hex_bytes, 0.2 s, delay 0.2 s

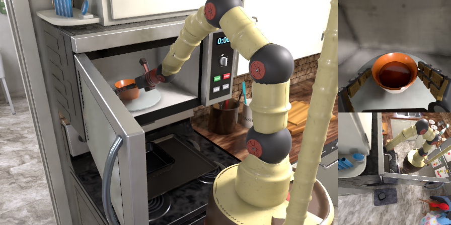R -194 569 1369, -65 47 60, 68 -1 74, 132. Camera 1902, 0 46 89, 100 0 0

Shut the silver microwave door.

7537B85B386480B7C6000
